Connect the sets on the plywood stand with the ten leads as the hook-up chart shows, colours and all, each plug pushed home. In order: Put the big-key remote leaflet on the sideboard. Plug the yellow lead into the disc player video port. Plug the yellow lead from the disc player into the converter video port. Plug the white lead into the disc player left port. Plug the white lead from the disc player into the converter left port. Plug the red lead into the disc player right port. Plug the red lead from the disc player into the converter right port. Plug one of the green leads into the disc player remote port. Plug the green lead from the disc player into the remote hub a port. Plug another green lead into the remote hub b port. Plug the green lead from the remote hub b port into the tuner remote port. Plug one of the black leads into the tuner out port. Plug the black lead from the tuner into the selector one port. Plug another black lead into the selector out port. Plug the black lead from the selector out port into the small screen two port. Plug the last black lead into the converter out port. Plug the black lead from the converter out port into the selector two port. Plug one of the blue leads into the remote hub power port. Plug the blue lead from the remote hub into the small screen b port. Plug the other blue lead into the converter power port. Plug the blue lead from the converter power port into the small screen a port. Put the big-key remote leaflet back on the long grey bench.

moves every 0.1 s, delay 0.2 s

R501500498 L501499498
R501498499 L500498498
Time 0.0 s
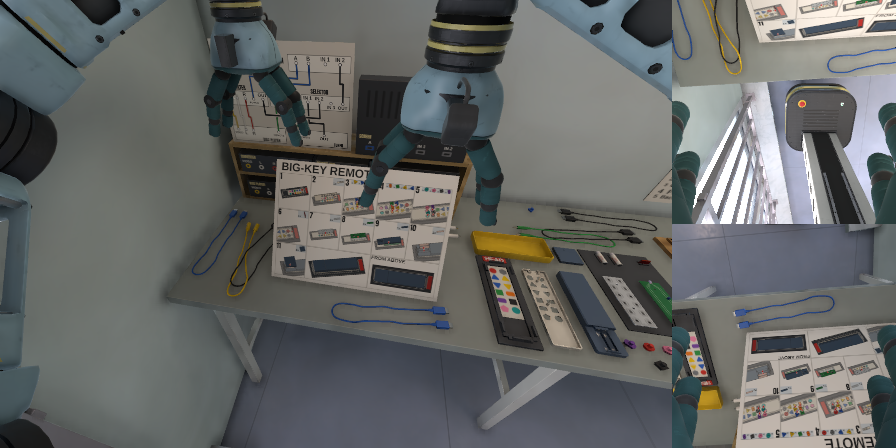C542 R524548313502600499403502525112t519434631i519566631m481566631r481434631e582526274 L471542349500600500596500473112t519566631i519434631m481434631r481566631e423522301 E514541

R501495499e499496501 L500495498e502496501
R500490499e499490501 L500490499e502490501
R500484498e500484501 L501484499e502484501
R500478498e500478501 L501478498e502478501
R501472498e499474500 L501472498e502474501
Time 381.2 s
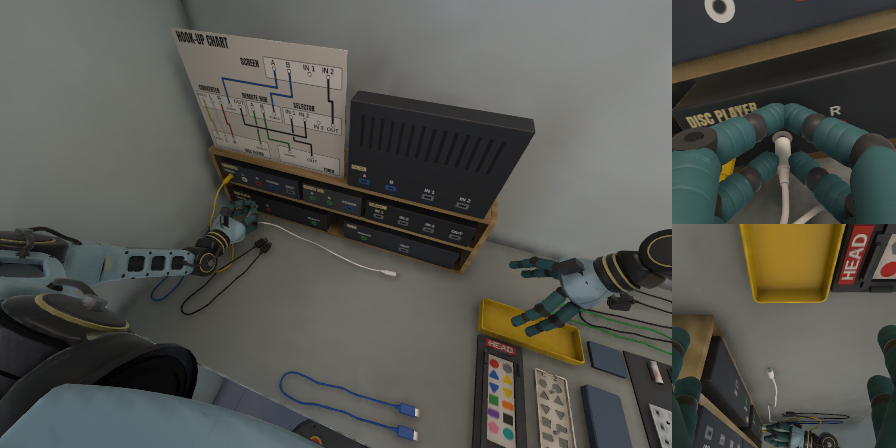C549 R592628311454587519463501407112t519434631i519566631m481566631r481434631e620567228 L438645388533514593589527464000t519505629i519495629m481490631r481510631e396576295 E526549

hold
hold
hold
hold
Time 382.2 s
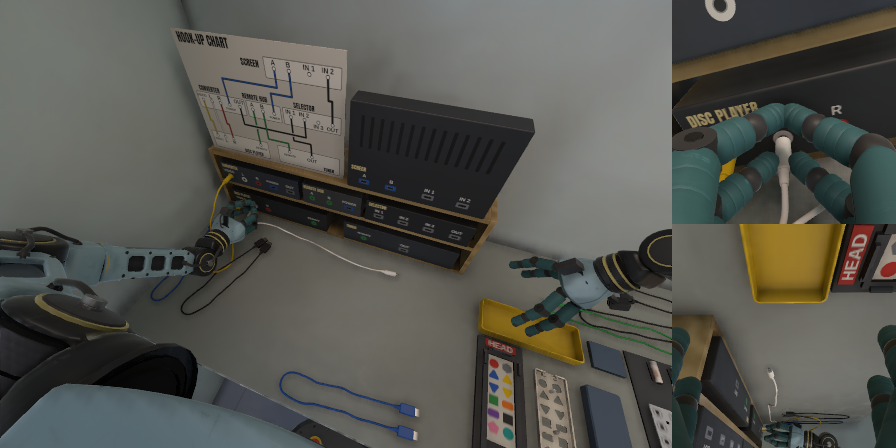C549 R592628311454587519463501407112t519434631i519566631m481566631r481434631e620567228 L437645388533515593589527464000t519505629i519495629m481490631r481510631e396577295 E526549

hold
hold
L503498504
hold
hold
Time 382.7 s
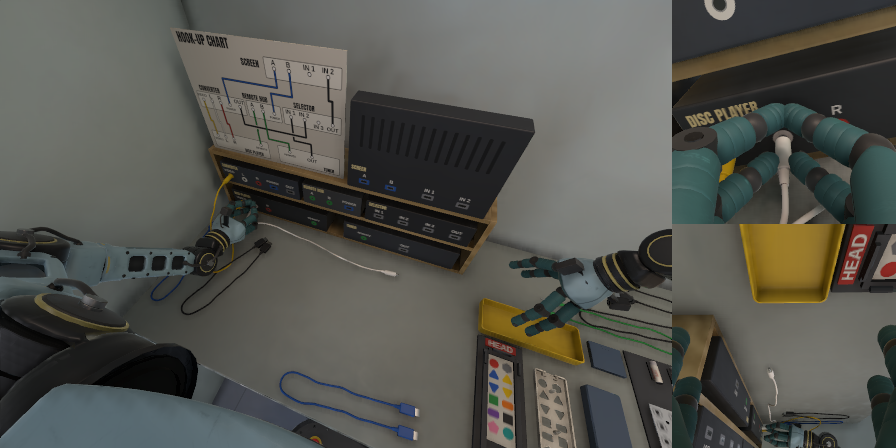C549 R593628311454587519463501407112t519434631i519566631m481566631r481434631e620567228 L437645388533515593589527464000t519505629i519495629m481490631r481510631e396577295 E526549

L502497504
L501498504
hold
hold
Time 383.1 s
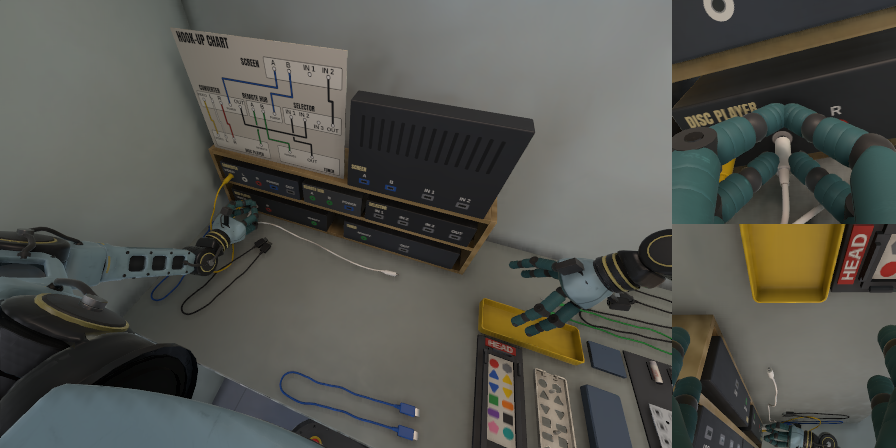C549 R593628311454587519463501407112t519434631i519566631m481566631r481434631e620567228 L438645389533515593589527464000t519505629i519495629m481490631r481510631e396577295 E526549

hold
hold
L501499503
hold
L501499504
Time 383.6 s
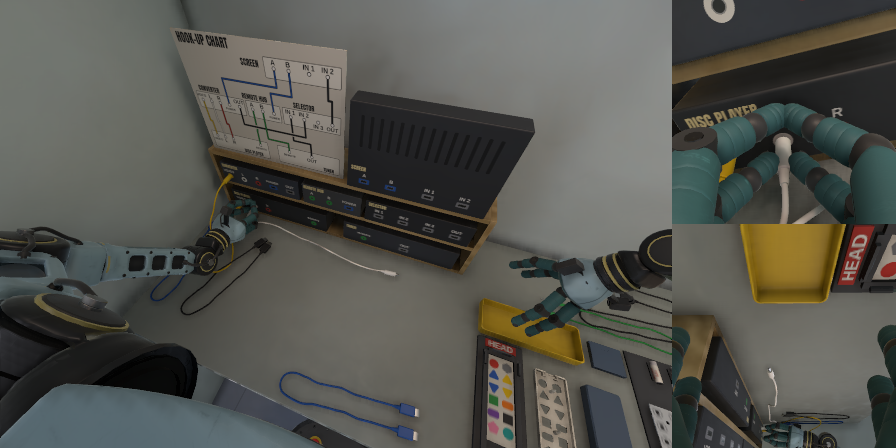C549 R592628311454587519463501407112t519434631i519566631m481566631r481434631e620567227 L438645389533515593589527464000t519505629i519495629m481490631r481510631e396577295 E526549

hold
L502499504
hold
hold
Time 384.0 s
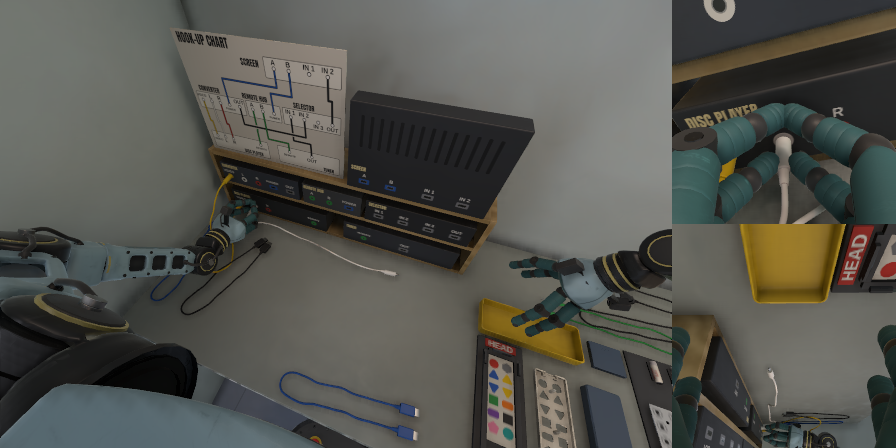C549 R592628311454587519463501407112t519434631i519566631m481566631r481434631e620567228 L437645389533515593589527464000t519505629i519495629m481490631r481510631e396577295 E526549

L503499503
hold
L503498504
hold
L502497504
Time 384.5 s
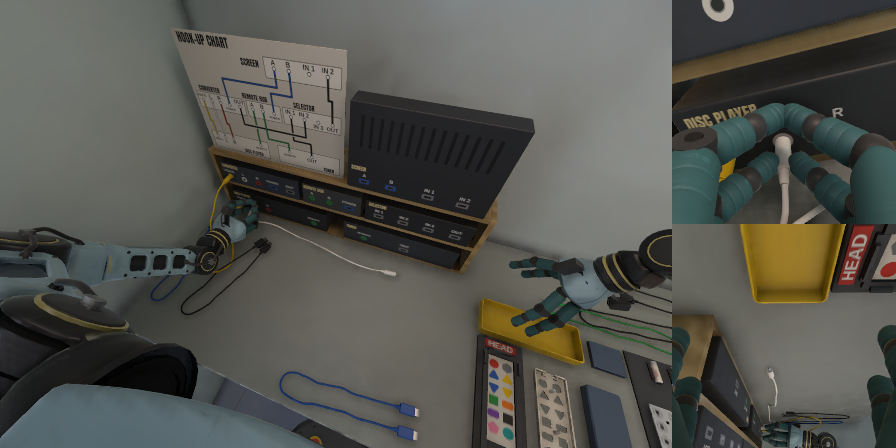C549 R592628311454587519463501407112t519434631i519566631m481566631r481434631e620567228 L438645389533515593589527464000t519505629i519495629m481490631r481510631e397577295 E526549

L501498504
hold
L502499504
hold
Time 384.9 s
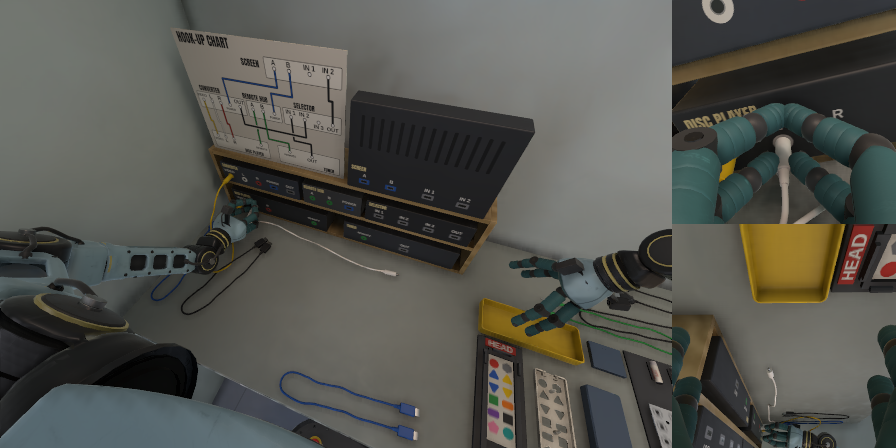C549 R592628311454587519463501407112t519434631i519566631m481566631r481434631e620567228 L438645389533515593589527464000t519505629i519495629m481490631r481510631e397577295 E526549

hold
L501500500
L501500501
L501500500
L500499499
L500499498
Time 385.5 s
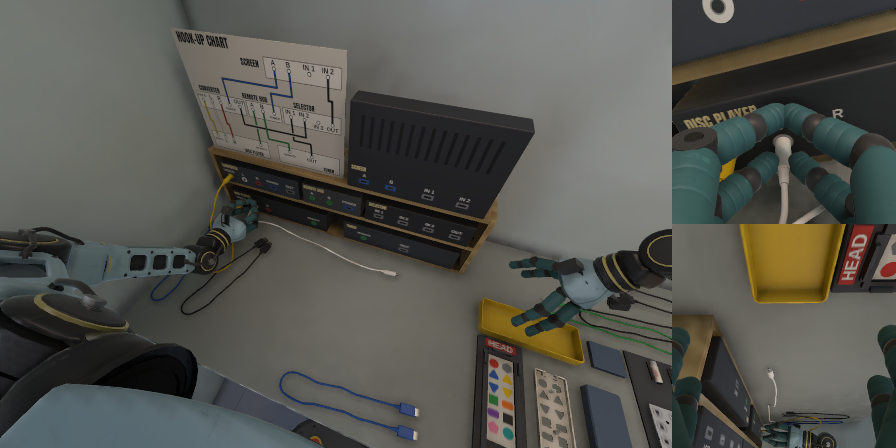C549 R592628311454587519463501407112t519434631i519566631m481566631r481434631e620567228 L438645389533514593589527464000t519505629i519495629m481490631r481510631e397577295 E526549

L499499497
hold
hold
hold
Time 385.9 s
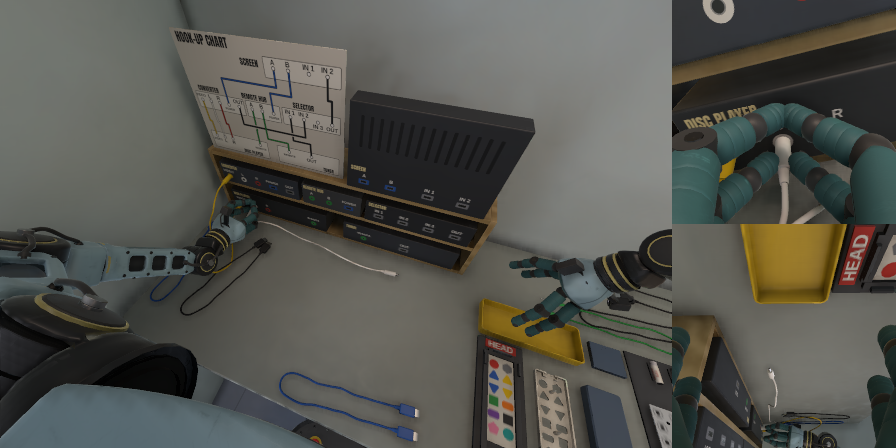C549 R592628311454587519463501407112t519434631i519566631m481566631r481434631e620566227 L437645388533514593589527464000t519505629i519495629m481490631r481510631e396577294 E526549

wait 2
Lt500481488i500529479m500534477r500466476
Lt500493495i500514491m500520489r500480489
Lt500508501i500494500m500500498r500500498
Lt500513502i500487502m500492500r500507500
Lm500492500r500508500
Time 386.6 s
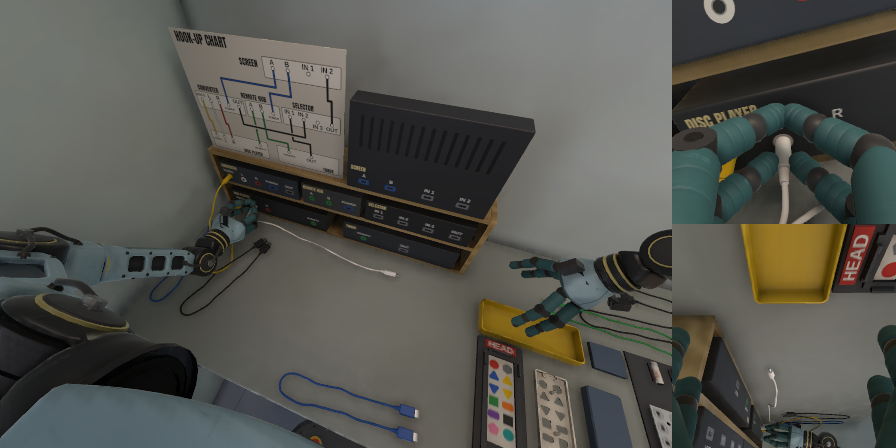C549 R592628310454587519463501407112t519434631i519566631m481566631r481434631e620566226 L437645388533514593589527464000t519506629i519495629m481489631r481511631e396577294 E526549

Lm500492501r500508500
Lm500497500r500503500
hold
Lm500501500r500499500
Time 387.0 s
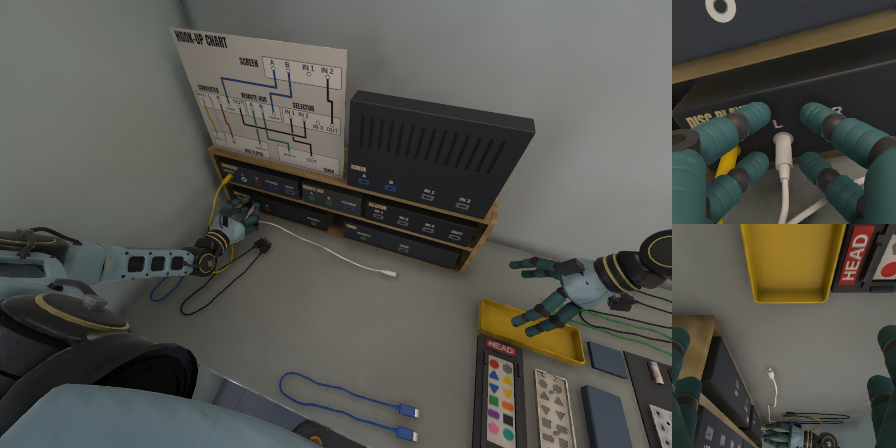C549 R592628311454587519463501407112t519434631i519566631m481566631r481434631e620566227 L437645388533514593589527464019t519518631i519483631m481481631r481519631e396577294 E526549

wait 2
L499490495499500499500
L498481491496500498500
L497471486493501496500
L497465482491502495500
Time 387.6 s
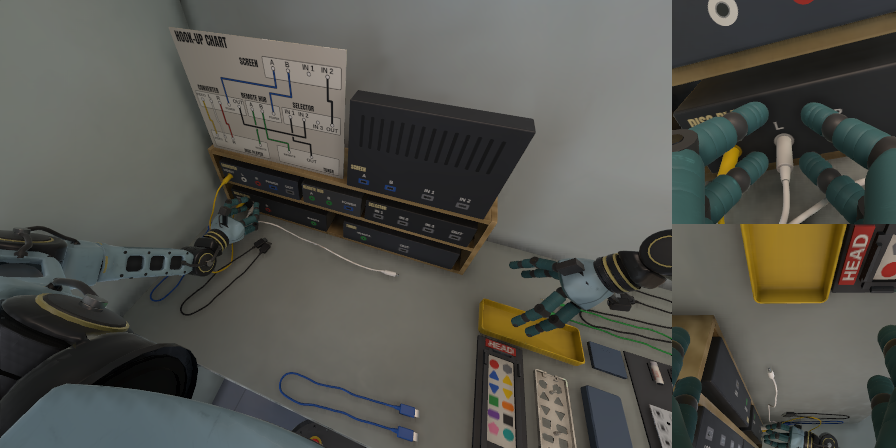C549 R592628311454587519463501407112t519434631i519566631m481566631r481434631e620566227 L437643387533515593589526464019t519518631i519483631m481482631r481518631e394574293 E526549

L500465476491506495500
L505467470491510495500
L512472463491513495500
L520476458492514495500
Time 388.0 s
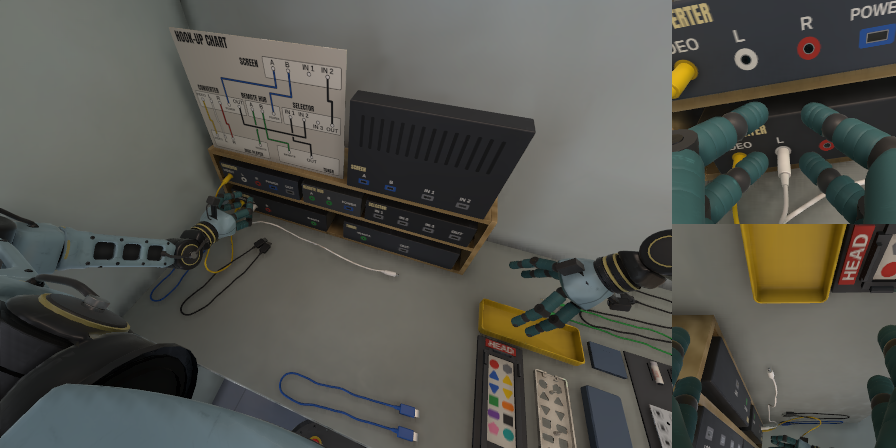C549 R592628311454587519463501407112t519434631i519566631m481566631r481434631e620566227 L436634381537521590589519459019t519518631i519482631m481482631r481518631e390563292 E526549

L529480456492515495500
L536484457492516495500
L541489463492516496500
L543493469493517497500
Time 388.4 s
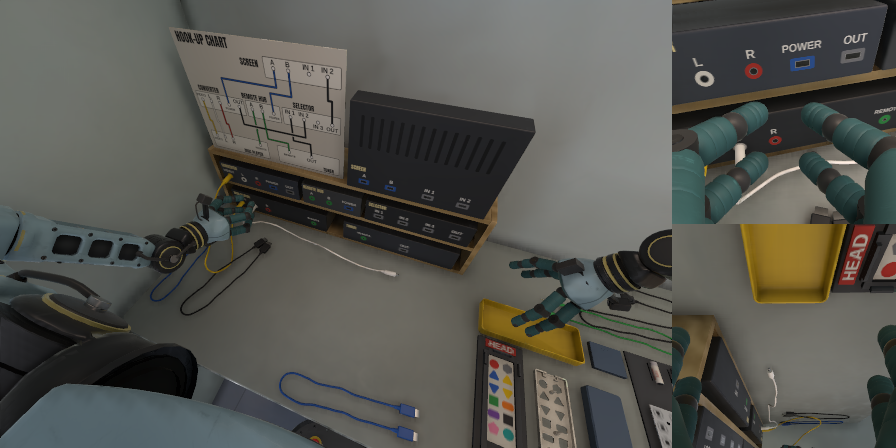C549 R592628311454587519463501407112t519434631i519566631m481566631r481434631e620566227 L443626368551527582583510445019t519518631i519482631m481482631r481518631e388549289 E526549

L542496476496519498500
L541499480498520499500
L540502482499521499500
L540505484500521500500
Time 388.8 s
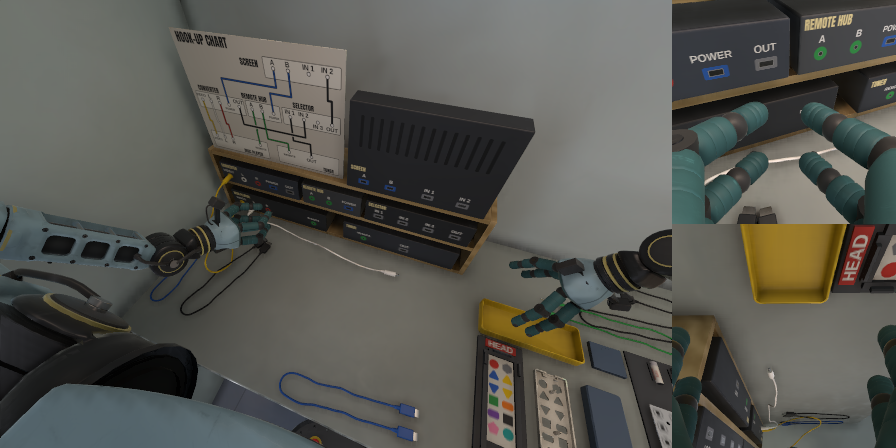C549 R592628311454587519463501407112t519434631i519566631m481566631r481434631e620566227 L458624358567531567570503429020t519518631i519482631m481482631r481518631e388546288 E526549

L540506486500521500500
L541507487500521500500
L541508488500521500500
L540509488500521500500
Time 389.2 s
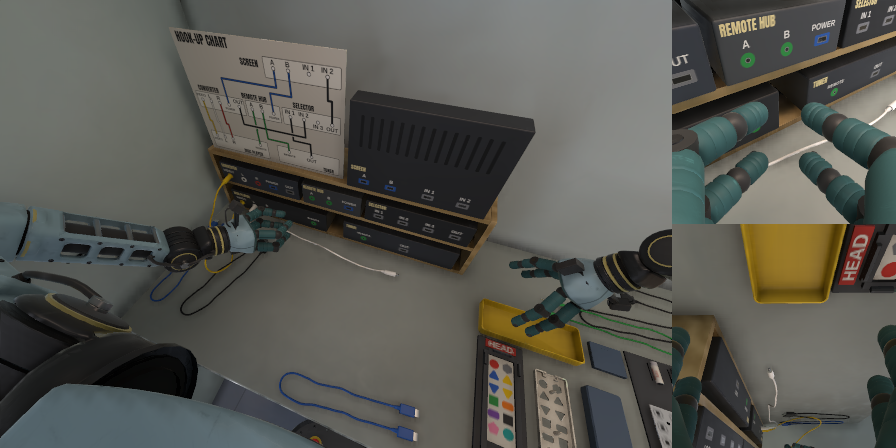C549 R592628311454587519463501407112t519434631i519566631m481566631r481434631e620566227 L469626354579530552554503416020t519518631i519482631m481482631r481518631e388550290 E526549

L537510490500519500500
L534510491500517500500
L533510492500516500500
L532510492500515500500
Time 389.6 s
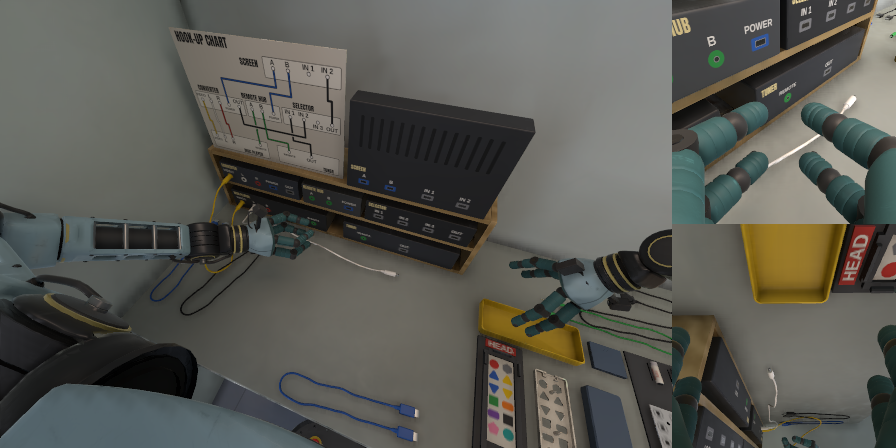C549 R592628311454587519463501407112t519434631i519566631m481566631r481434631e620566227 L483629349590530531532502405020t519518631i519482631m481482631r481518631e391563293 E526549

L531509493500515501500
L533509493500515501500
L537510493501517501500
L541511492501518501500
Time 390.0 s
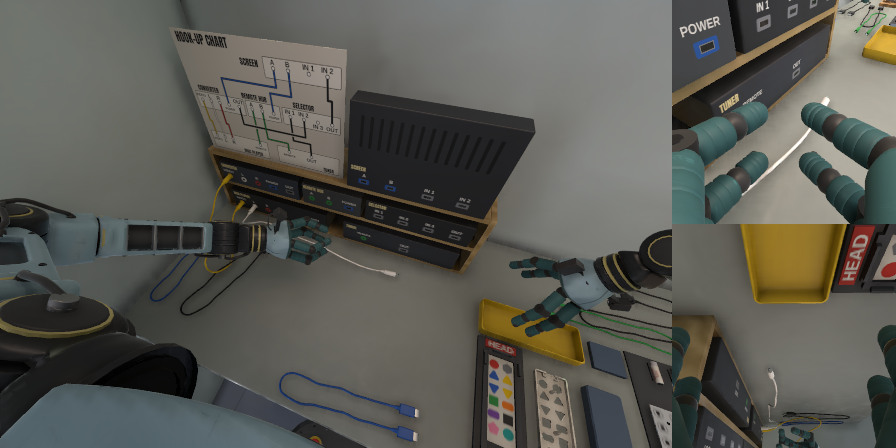C549 R592628311454587519463501407112t519434631i519566631m481566631r481434631e620566227 L494633347594530516516502401020t519518631i519482631m481482631r481518631e397567300 E526549

L543512492501518501500
L544513493501517501500e547503535
L545515493500516501500e552503533
L546516494500515501500e558503531
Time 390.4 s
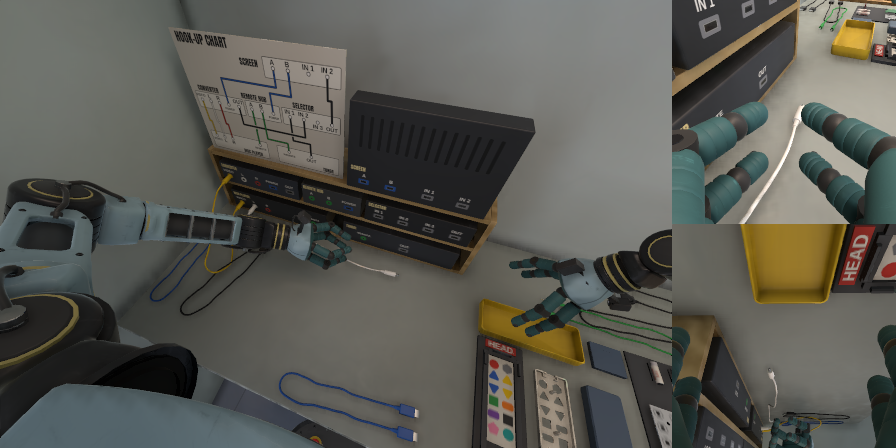C549 R592628311454587519463501407112t519434631i519566631m481566631r481434631e620566227 L507637345596529498497502400020t519518631i519482631m481482631r481518631e409569311 E526549

L548518495501515501500e565506527
L546518496501514501500e565507521
L539516497501512501500e558508514
L529511498501508501500e543508507
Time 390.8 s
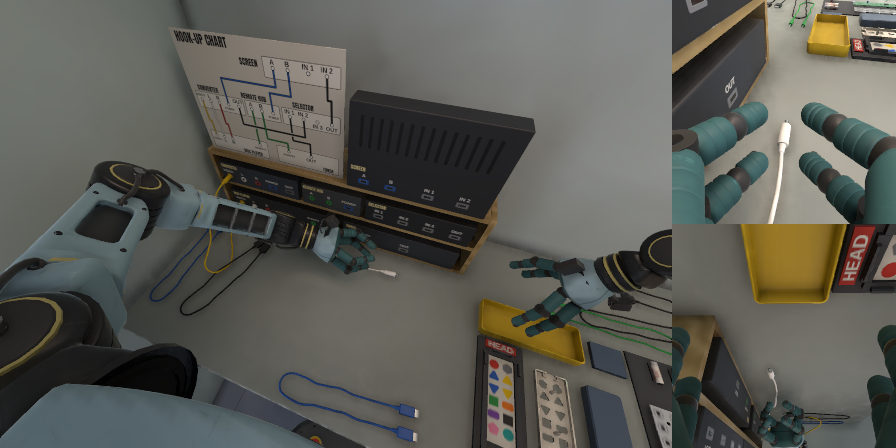C549 R592628310454587519463501407112t519434631i519566631m481566631r481434631e620566226 L521643343594530481480502402020t519518631i519482631m481482631r481518631e428571320 E526549

L517506498e526506503
hold
hold
L500500499500500500500
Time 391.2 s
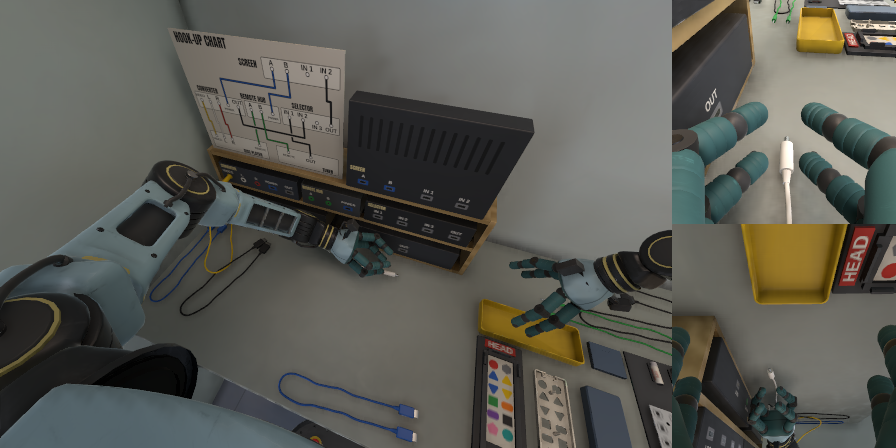C549 R592629310454587519463501407112t519434631i519566631m481566631r481434631e619566226 L528646343592531475473503404020t519518631i519482631m481482631r481518631e438572322 E526549

hold
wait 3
L499501499
L500503499
L502505498
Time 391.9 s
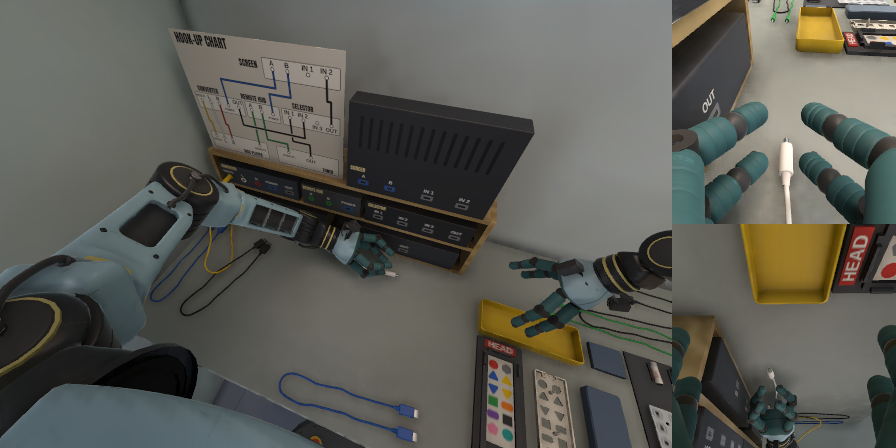C549 R592629310454587519463501407112t519434631i519566631m481566631r481434631e619567226 L529646342592531475473503404020t519518631i519482631m481482631r481518631e439573322 E526549

L503505497500501500500
L504506496
L503506497
L502506497
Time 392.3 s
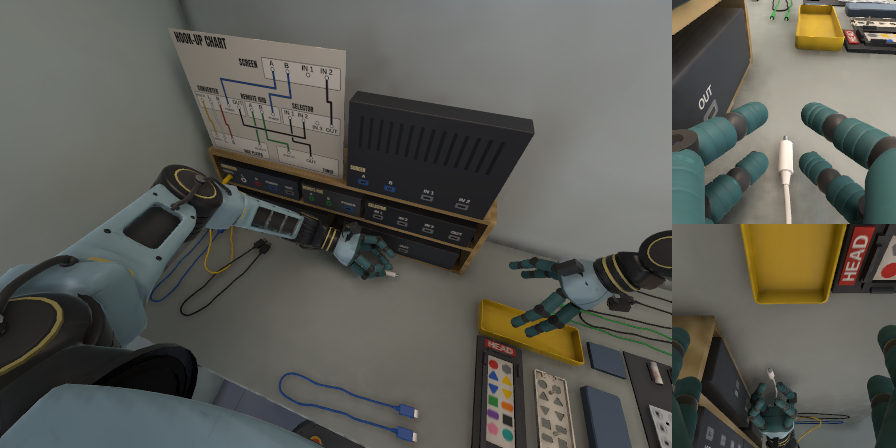C549 R592629310454587519463501407112t519434631i519566631m481566631r481434631e619567226 L529648342592530474472503404020t519518631i519482631m481482631r481518631e440574322 E526549

L502506498
L502507499
L502507499
L501506499
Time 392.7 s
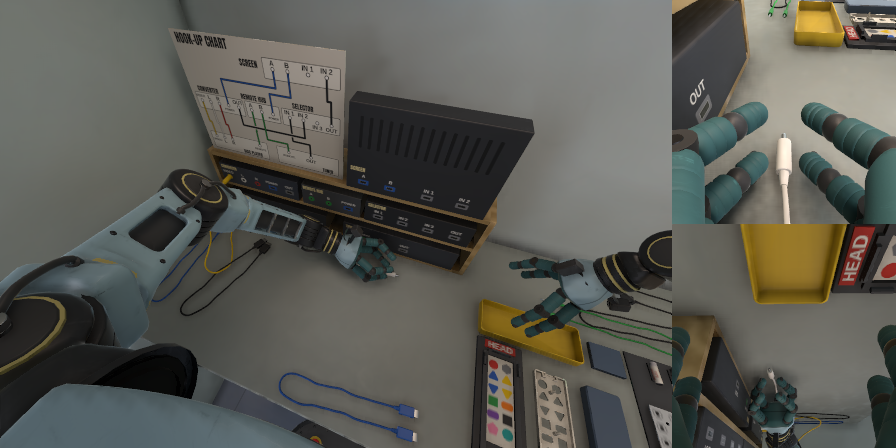C549 R592629310454587519463501407112t519434631i519566631m481566631r481434631e619566226 L530650342592531474472503404020t519518631i519482631m481482631r481518631e442576322 E526549

L501504499
hold
hold
hold
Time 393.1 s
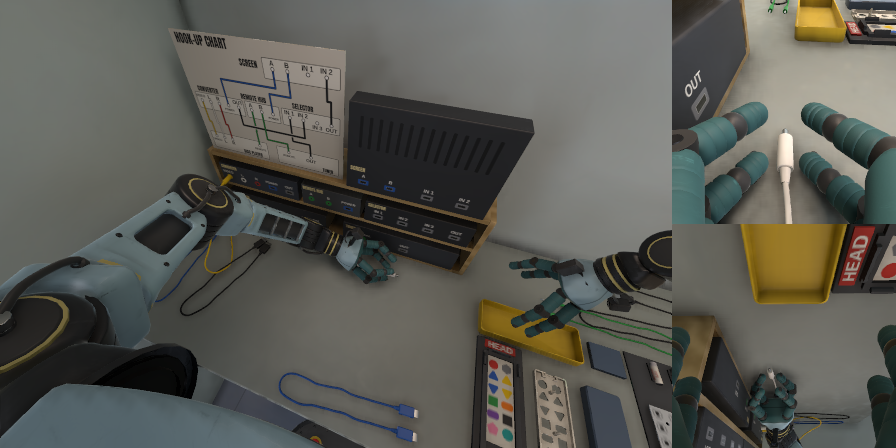C549 R592629310454587519463501407112t519434631i519566631m481566631r481434631e619566226 L531652342592530474472503404020t519518631i519482631m481482631r481518631e444578321 E526549

hold
hold
L499499499
L498499499
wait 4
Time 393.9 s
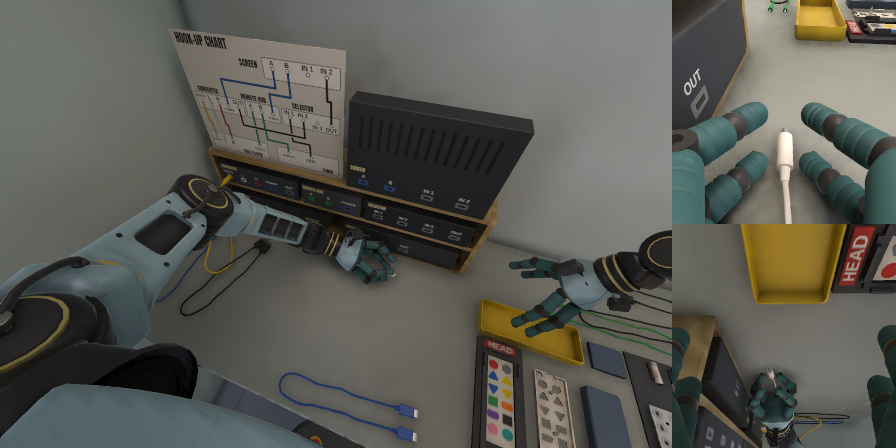C549 R592629310454587519463501407112t519434631i519566631m481566631r481434631e619567226 L531652342592531474472503404020t519518631i519482631m481482631r481518631e444578321 E526549

L500500499
L501500499t500495500i500505500m500505500r500496500
hold
Lt500495500i500505500r500495500
Lt500495500i500505500m500505500r500495500
Lt500495500i500505500m500505500r500495500
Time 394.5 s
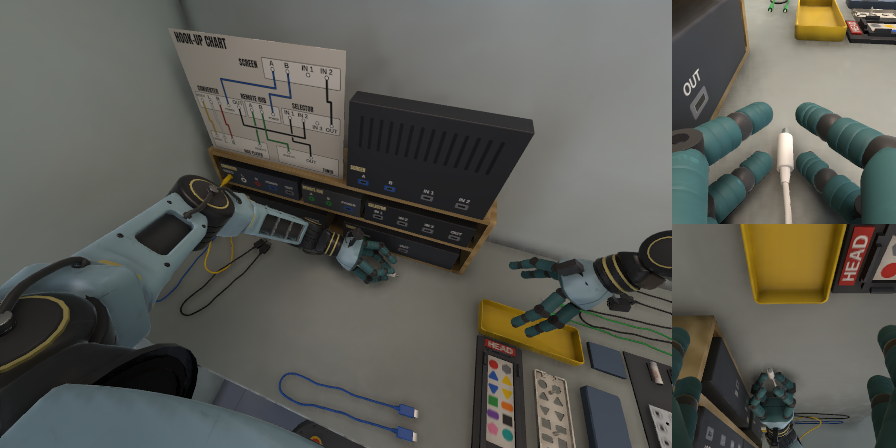C549 R592629310454587519463501407112t519434631i519566631m481566631r481434631e619567227 L531652342592531474472503404011t519513631i519487631m481486631r481515631e444578321 E526549

Lt500495500i500505500m500505500r500495500
Lt500495500i500505500m500500499r500500499
Lt500497500m500502499r500498499
Lt500498498i500505497m500507497r500493497
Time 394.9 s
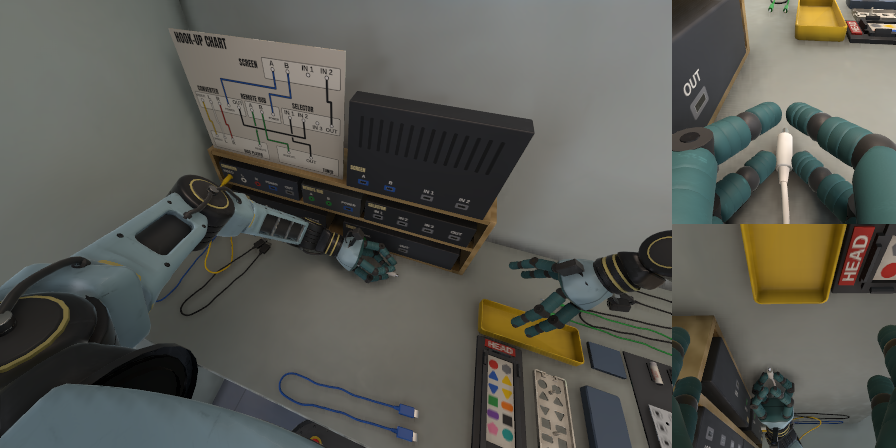C549 R592629310454587519463501407112t519434631i519566631m481566631r481434631e619567227 L531652342592531474472503404000t519507631i519492631m481487632r481513632e444578321 E526549

L499500499t500497498i500507496m500510497r500490497
Lt500497498
hold
Lm500510496
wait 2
L497492497
L494485495
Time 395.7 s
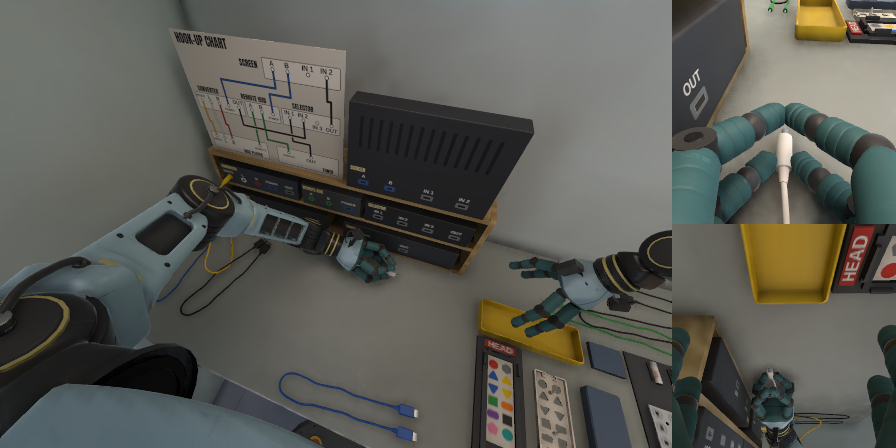C549 R592629310454587519463501407112t519434631i519566631m481566631r481434631e619567227 L531652342592531474472503404000t519507630i519494630m481488631r481512631e444578321 E526549

L488477492500499501500
L482474488500497501500r500491496
L475476483500492500500
L470481479500488499500
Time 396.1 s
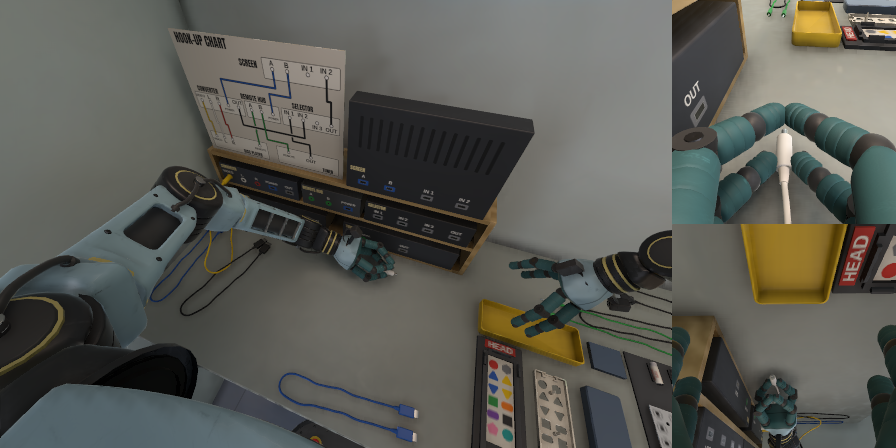C549 R592629310454587519463501407112t519434631i519566631m481566631r481434631e619567226 L528647339592532475473502404000t519507630i519494630m481488631r481512631e437572322 E526549

L465484475500486499500
L462485473500485500500
L460487473500484500500
L459490474500484500500
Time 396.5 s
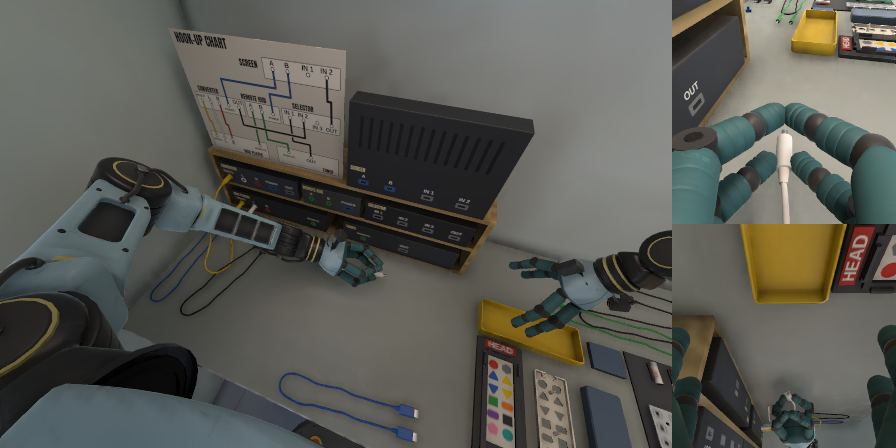C549 R592629310454587519463501407112t519434631i519566631m481566631r481434631e620567226 L518642333594532489488503401000t519507630i519494630m481488631r481512631e419568317 E526549

L460493477500484499500
L461495479500484499500
L460497481500483500500
L459498483500483500500
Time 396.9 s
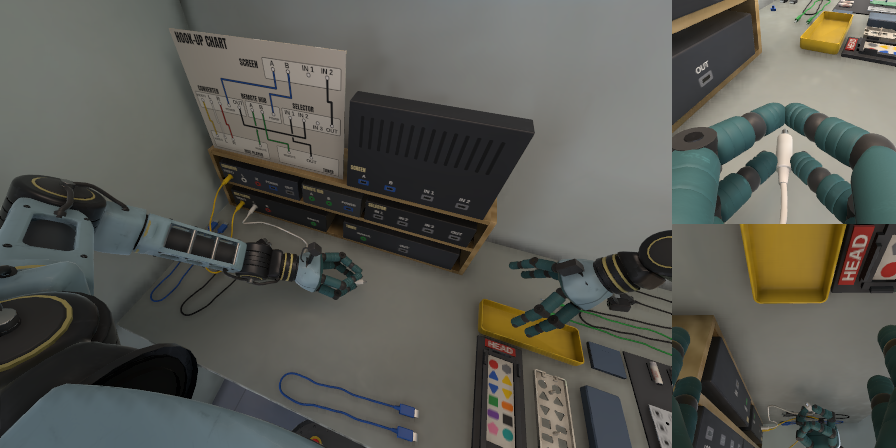C549 R592629311454587519463501407112t519434631i519566631m481566631r481434631e620567227 L507639326595531505504503400000t519507630i519494630m481488631r481512631e405567309 E526549

L458499484500483500500
L458499486500483500500
L458499489500483500500
L457499491500482500500
